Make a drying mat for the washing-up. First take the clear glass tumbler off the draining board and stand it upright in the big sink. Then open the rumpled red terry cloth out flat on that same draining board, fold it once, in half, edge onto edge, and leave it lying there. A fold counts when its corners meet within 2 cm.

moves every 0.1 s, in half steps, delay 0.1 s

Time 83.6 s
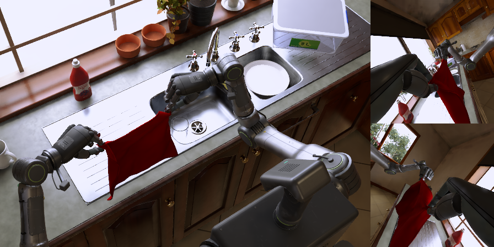C554 R500796479445581478426441468000t516546648i520561649m508553575r488552566l474550560e581843493 L447793440547578541453562437000t518455648i520441649m508447574r488449567l474450560e417821340

R528516477 L494482468505512516500
R514508488499498498500
hold
hold
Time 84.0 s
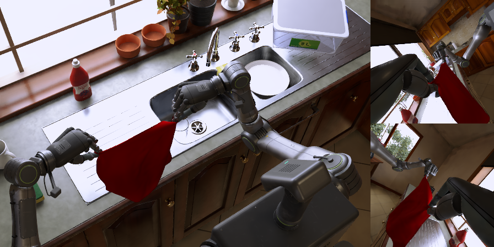C554 R505799474447581477426442467000t516547648i520561649m508553575r488552566l474550560e584847491 L445789433541581541442558443000t518455648i520441649m508447574r488449567l474450560e415814336

hold
hold
L505496497
hold
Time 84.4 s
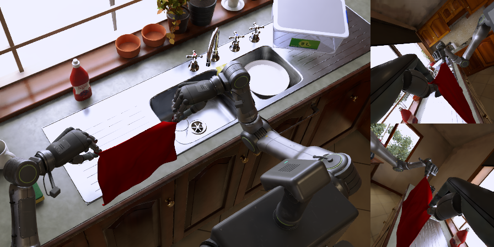C554 R505800474447582477425442467000t516547648i520561649m508553575r488552566l474550560e584847491 L444789433541581541442558443000t518455648i520441649m508447574r488449567l474450560e415814336

hold
hold
hold
hold
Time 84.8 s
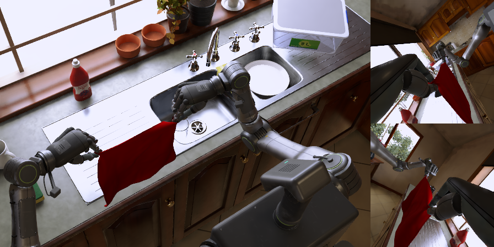C554 R505800474447582477425442467000t516547648i520561649m508553575r488552566l474550560e584847491 L445789433541581541442558443000t518455648i520441649m508447574r488449567l474450560e415814336

hold
hold
hold
hold
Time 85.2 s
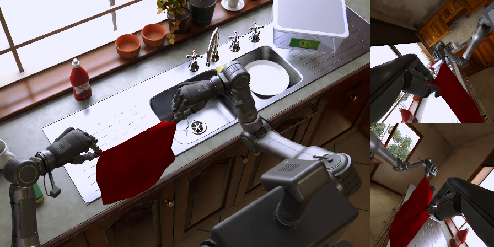C554 R505800474447582477425442467000t516547648i520561649m508553575r488552566l474550560e584847491 L445789433541581541442558443000t518455648i520441649m508447574r488449567l474450560e415814336

hold
hold
hold
hold
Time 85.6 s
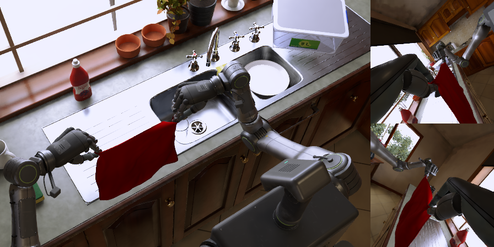C554 R505800474447582477425442467000t516547648i520561649m508553575r488552566l474550560e584847491 L445789433541581541442558443000t518455648i520441649m508447574r488449567l474450560e415814336

hold
hold
hold
hold
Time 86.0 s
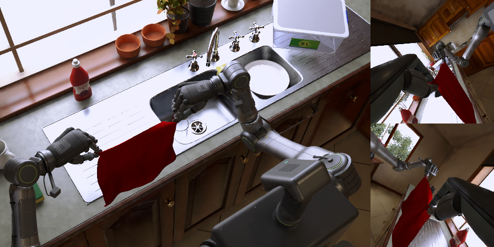C554 R505800474447582477425442467000t516547648i520561649m508553575r488552566l474550560e584847491 L445789433541581541442558443000t518455648i520441649m508447574r488449567l474450560e415814336

hold
hold
hold
hold
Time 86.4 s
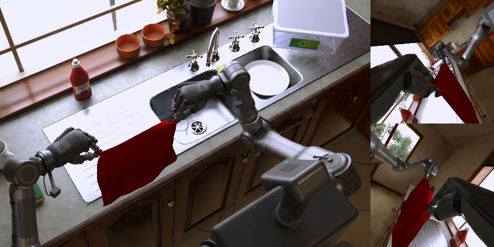C554 R505800474447582477425442467000t516547648i520561649m508553575r488552566l474550560e584847491 L445789433541581541442558443000t518455648i520441649m508447574r488449567l474450560e415814336

hold
hold
hold
hold
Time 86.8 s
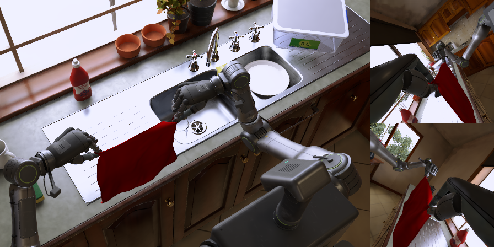C554 R505800474447582477425442467000t516547648i520561649m508553575r488552566l474550560e584847491 L445789433541581541442558443000t518455648i520441649m508447574r488449567l474450560e415814336

hold
hold
hold
hold
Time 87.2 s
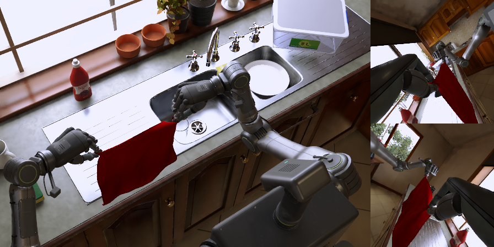C554 R505800474447582477425442467000t516547648i520561649m508553575r488552566l474550560e584847491 L445789433541581541442558443000t518455648i520441649m508447574r488449567l474450560e415814336

hold
hold
hold
hold
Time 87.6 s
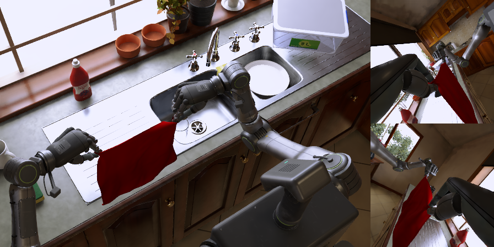C554 R505800474447582477425442467000t516547648i520561649m508553575r488552566l474550560e584847491 L445789433541581541442558443000t518455648i520441649m508447574r488449567l474450560e415814336

hold
hold
hold
hold
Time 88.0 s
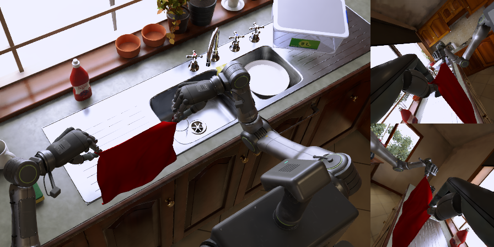C554 R505800474447582477425442467000t516547648i520561649m508553575r488552566l474550560e584847491 L445789433541581541442558443000t518455648i520441649m508447574r488449567l474450560e415814336

hold
hold
hold
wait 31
R497520514 L495520510498502501500
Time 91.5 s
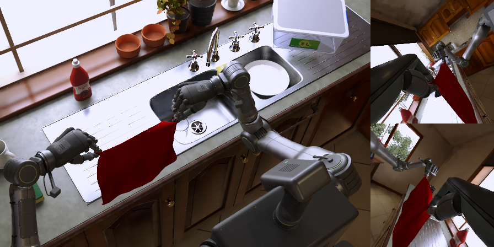C554 R505800474447582477425442467000t516547648i520561649m508553575r488552566l474550560e584847491 L445789433541581541442558443000t518455648i520441649m508447574r488449567l474450560e415814336

R488542529499500498500 L484542527498500501500
R477560549499506496500 L471562550495494503500
R467564562501514494500 L459566569493486504500
R461562568503522493500 L451566579493480507500
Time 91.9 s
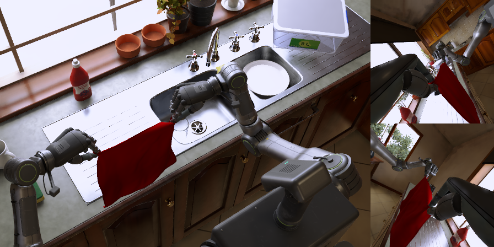C554 R503805478448582477425443468000t516547648i520561649m508553575r488552566l474550560e585850489 L442795437541582540442557442000t518455648i520441649m508447574r488449567l474450560e416819341

R458562571503526493500 L449564583494478509500
R458560571503528493500 L446564583494478509500
R458562571503528493500 L448566582494476509500
R458564571503530493500 L450572580493472507500
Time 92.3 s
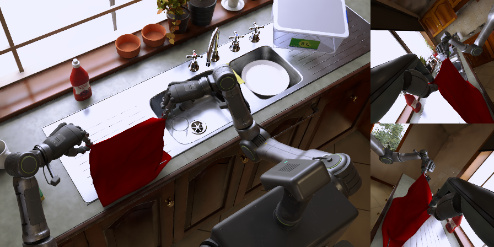C554 R495817490449584485418446478000t516547648i520561649m508553575r488552566l474550560e584854485 L432808451534585540447552433000t518455648i520441649m508447574r488449567l474450560e420827353

R458566568502534492500 L451574579493470507500
R461568564502538492500 L455578577490468507500
R461568561502538492500 L455580574490466507500
R462570558502538492500 L456584572490466507500
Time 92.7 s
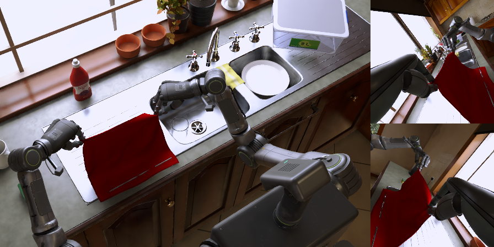C554 R486828503451587494413451494000t516547648i520561649m508553575r488552566l474550560e581857479 L422821465525588540458547423000t518455648i520441649m508447574r488449567l474450560e425833363

R461570561502540492500 L456584572490464507500
R461570561502540492500 L456586572490464507500
R461570561502540492500 L455584574491464508500
R461568561501540490500 L457584573491466508500
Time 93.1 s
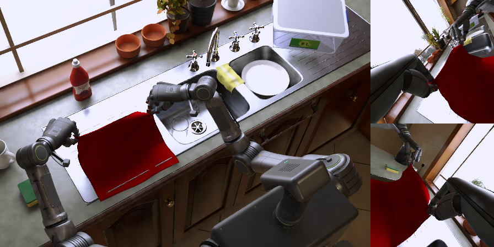C554 R479841514456590505411456514000t515547648i520561649m508553575r488552566l474550560e576860473 L414837478515591538473541413000t517455648i520441649m508447574r488449567l474450560e431839372

R462566558499540491500 L457580573490466507500
R462558556500536493500 L460572567492468505500
R465552552501530494500 L466564561492472505500
R466546551501528494500 L468554554492476505500
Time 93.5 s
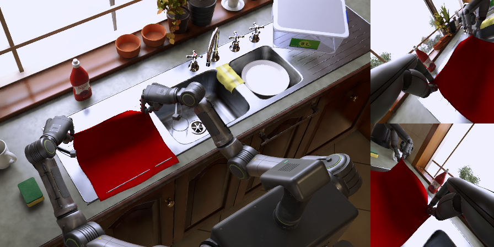C554 R472853525463592512414461534000t515547648i520561649m508553575r488552566l474550560e571860468 L405852491506594534490534407000t517455648i520441649m508447574r488449567l474450560e437842382

R468542550501526494500 L470548553492478505500
R471536547499524496500 L472542549492480503500
R476530540499520496500 L475536542493484504500
R486518526501514497500 L484522527495488503500
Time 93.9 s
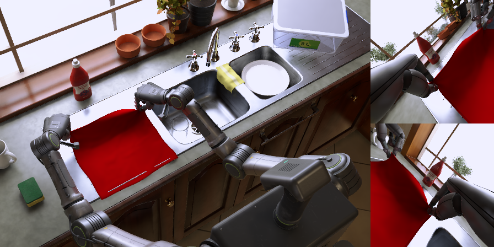C554 R466862534469594517419465547000t515547648i520561649m508553575r488552566l474550560e566856468 L399862500500596529502529404000t517456648i520441649m508447574r488449567l474450560e441840391

R493506512
hold
hold
L503496498501500502500
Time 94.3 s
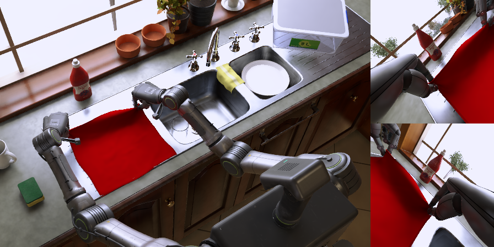C554 R464865537472594519421466552000t515547648i520561649m508553575r488552566l474550560e564854468 L396866503498596526507527404000t517456648i520441649m508447574r488449567l474450560e442838395

hold
hold
hold
R503496501
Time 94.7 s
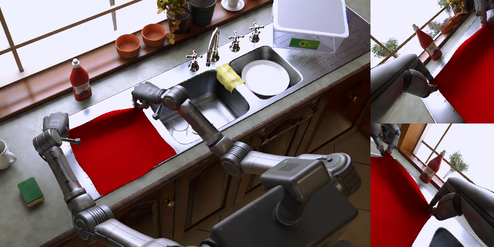C554 R464864537472594519422466552000t515547648i520561649m508553575r488552566l474550560e564854468 L396865503498596527506527404000t517456648i520441649m508447574r488449567l474450560e442838395

hold
hold
R502498499
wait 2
R505502497508504512500 L502502499
R508508497514506522500 L501508502502500499500
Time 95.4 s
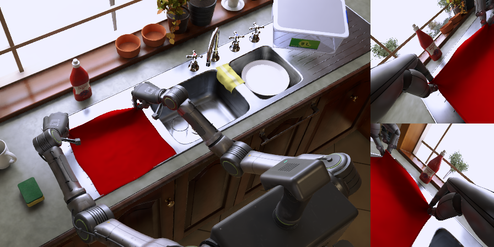C554 R463864538472594519422466552000t515547648i520561649m508553575r488552566l474550560e564853468 L396865503498596527506527404000t517456648i520441649m508447574r488449567l474450560e442838395

R510516493517508527500 L501516502
R508520495516506525500 L501518502499498498500
R508528495512504518500 L503522501496498501500
R507532496509502513500 L503520501493500500500
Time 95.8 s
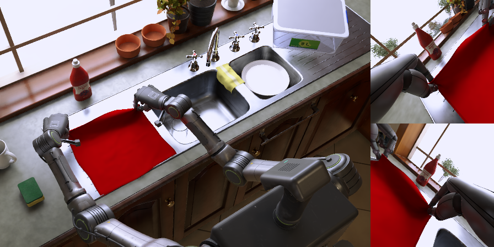C554 R464866537461588528429452551000t515546648i520561649m508553575r488552566l474550560e568861462 L396868504498596527507527404000t517456648i520441649m508447574r488449567l474450560e443838395

R505524497 L503514501
Ri508461478
L503500498
hold
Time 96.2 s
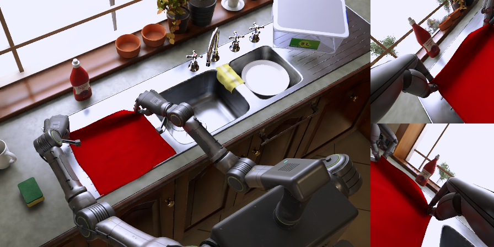C554 R464871537456584532432446550000t515547648i520561649m508553575r488552566l474550560e570865458 L396871504499597524507524403000t517456648i520441649m508447574r488449567l474450560e443837397

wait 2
Rt507539481 Lt506460481i508537478
Rt506528487i505473486m500499503r500499502l501499502 Lt504471488i505525487m500501503r500501502l501501502
Rt504505497i500499498m500499507r500498505l501498506 Lt502493496i500498499m500501507r500501503l501502506
Rt503489500i498515500m500497510r500496508l501498509 Lt501509499i498481501m499501512r500503510
Rt503487500i498517499m500499509r500498509l501498507 Lt501512500i498481500m499500511l501502508
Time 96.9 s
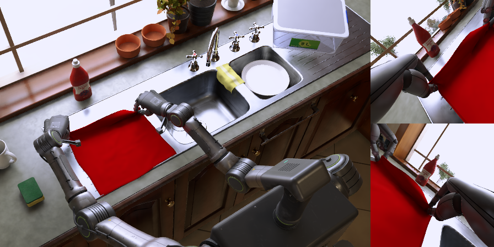C554 R464871537456584532432446550000t515546648i520562649m508552578r488550569l474548563e570865458 L396872504499597524507524403000t517455648i520440649m508448578r488450569l474452563e443837397

Rt503485501i498517500m500500506l500499505 Lt501514501i498483500l500501505
Rt500494500i499507500r500500503 Lt500506501i499495500m500500502r500500503l500501503
Rt500499500i500500501m500501502r500500502l500500501 Lt500501500l500500501
Rt499501500
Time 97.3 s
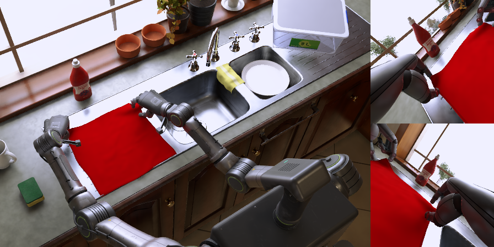C554 R464871537456584532432446550015t519533648i518580649m508551588r488548578l474546571e570865458 L396872504499597524507524403016t518468648i518421649m507448589r488452577l474454570e443837397

Ri500498500 Li500501500
hold
hold
R505472497498496497500t500496500i500504500 L505472497500502500500t500504500i500496500
R507446493496492491500t500493500i500507500 L507446493498504501500t500508500i500493500
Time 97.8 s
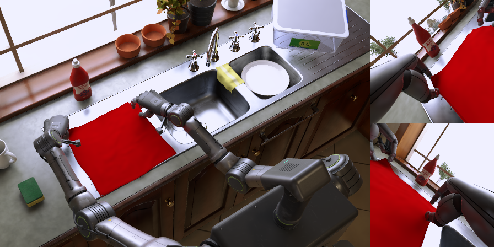C554 R464871537456584531432446550014t518533648i518578649m508552589r488548579l474546571e570865458 L396871504499597524507524403014t518467648i518422649m507448588r488452578l474454571e443837397

R515422483494486487500t500493500i500507500 L512420482498508501500
R522418471492480484500 L522416471496512501500
R530434459491472482500 L534432454496518501500
R538454452494466480500 L545454437494526502500
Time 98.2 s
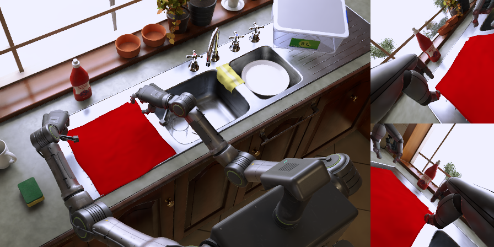C554 R466859534460588525424453545025t518526648i518585649m508552589r488548579l474546571e569862462 L398859501499597523502523403025t518474648i518415649m507448588r488452578l474454571e441835396

R547476441494462480500 L554478422494532502500
R552486433495460482500 L562490412493534500500
R557494430495458482500 L566496407494534499500
R557496427495458482500 L568498406494534499500
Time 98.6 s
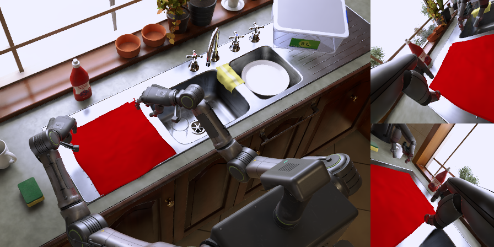C554 R475855523466593515411463528025t518526648i518586649m508552589r488548579l474546571e571861467 L407855487501598520484520403025t518475648i518415649m507448588r488452578l474454571e438840387

R557498427495458482500 L568498406493534500500
R557498427494458480500 L568498406493534500500
R556498428494460480500 L568496406493536500500
R556498428494460480500 L566496407493536500500
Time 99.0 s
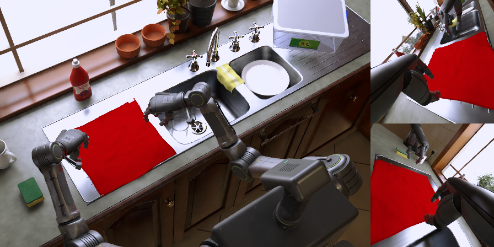C554 R485855510474596506404474505025t518526648i518586649m508552589r488548579l474546571e575862468 L419855471504599516465517408025t518475648i518415649m507448588r488452578l475454571e437846375

R554498429495460482500 L564498408493534500500
R552498433495462482500 L560498413493532500500
R542498444495468484500 L551498428494526499500
R532498458497476488500 L538498449496520498500
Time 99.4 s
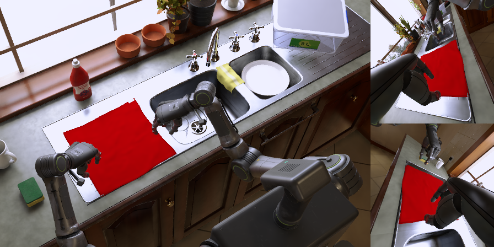C554 R494855498484599500403484484025t518526648i518586649m508552589r488548579l474546571e575862469 L430855455505599512447513416025t518475648i518415649m507448588r488452578l475454571e435849365

R520498475 L524498470
R510498489498494497500
hold
hold
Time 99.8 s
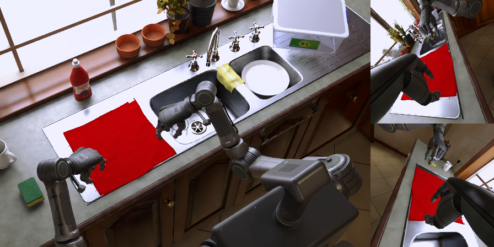C554 R497854494488599498404488476025t518526648i518586649m508552589r488548579l474546571e575862468 L434855450507599511442513419025t518475648i518415649m507448588r488452578l475454571e435850361

hold
R501518490499498496500 L514516496497502502500
R498540482502498492500 L524538496493504504500
R494558476502498489500 L534558494490506507500
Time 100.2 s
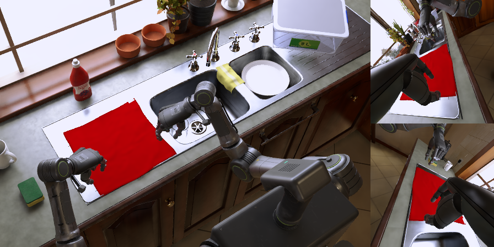C554 R497856493490599497404489475025t518526648i518586649m508552589r488548579l474546571e575862468 L434856450506599509441511420025t518475648i518415649m507448588r488452578l475454571e435851361

R494564476502498489500 L537564495488506508500
R494564476502498489500 L536562496488506508500
R496560479503498491500 L531558496490506507500
R498552487 L522550497
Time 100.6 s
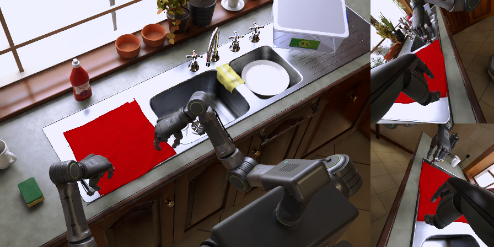C554 R496868489497600499404496474025t518526648i518586649m508552589r488548579l474546571e572866460 L440867449503600503438504421025t518475648i518415649m507448588r488452578l475454571e442858364

R502544492 L513544498
R502528496 L506526498
R503514498500500500500
L502506499
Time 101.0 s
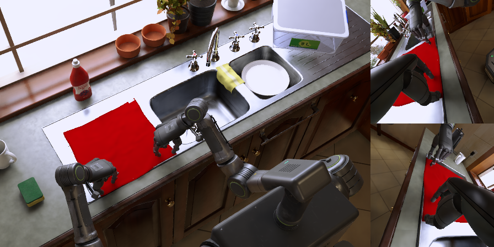C554 R496874488498600500404498474025t517526648i518585649m508552589r488548579l474546571e572868454 L442874449501600501437501422026t518475648i518415649m507448588r488452578l475454571e447863364

Lt500499501i499499500
hold
Rt501501501i499498500 Li499501500
Rt501505501i500495500 Lt500496500i500505500
Ri500495500 Lt500494500
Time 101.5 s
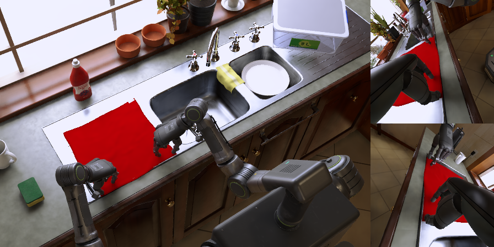C554 R496874488499600500404499474025t517526648i518585649m508552589r488548579l474546571e571868454 L442874449501600500437501422025t518474648i518415649m507448588r488452578l475454571e447863365

Rt501506500i500494500 Li500506500
Rt501507500i500494500 Lt500494500i500506500
R502508499i500494500 Lt500494500i500506500
Rt500506500i500493500 Lt500494500i500507500
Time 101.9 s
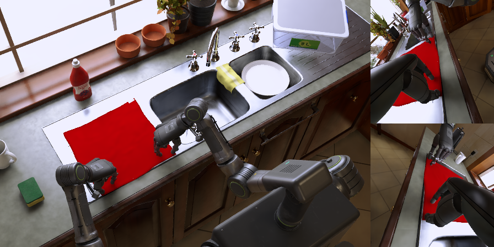C554 R496874488499600500404499474018t517530648i518580650m508552589r488548579l474546571e571868454 L442874449501600500437501422019t517470648i518419650m507448588r488452578l475454571e447863365

Rt501506499i501492499 Lt501494499i501508499
Rt501506499i501491499 Lt501495499i501509499
Rt501505500i501496499 Lt500495500i500504499
Ri500497499 Lt500497500
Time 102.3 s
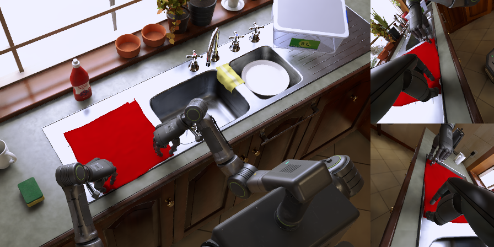C554 R495874487498600500404498473010t518537648i518576650m508552589r488548579l474546571e571868454 L442874449501600501437502422010t518463648i518423650m507448588r488452578l475454571e447863365

Rt500503500 Lt500497500
Rt500504500 Lt500496500
Rt500505500
Lt500497500
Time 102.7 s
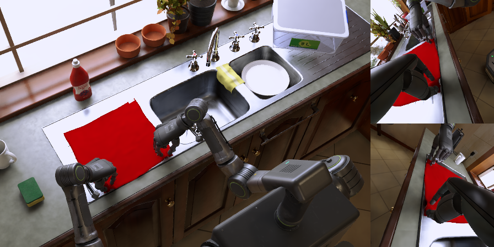C554 R496874487498600500404498473005t518542648i518576650m508552589r488548579l474546571e572868454 L442874449502600501437502422006t518459648i518423650m507448588r488452578l475454571e447863364

Rt500504500 Lt500496500
Rt500504500
Rt500504500 Lt500497500
Rt500504500 Lt500497500
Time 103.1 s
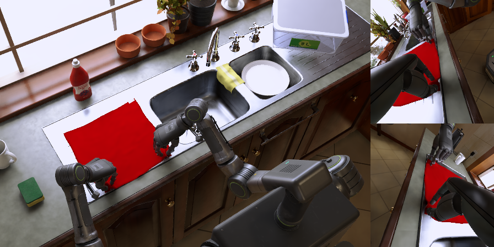C554 R495874487498600500404498473000t517547648i518576650m508552589r488548579l474546571e572868454 L442874449502600501437502422001t518454648i518423650m507448588r488452578l475454571e447863364

Rt500504500 Lt500497500
Rt500504500 Lt500497500
Rt500504500 Lt500497500
Rt501505498i501491498m500500499 Lt500497500
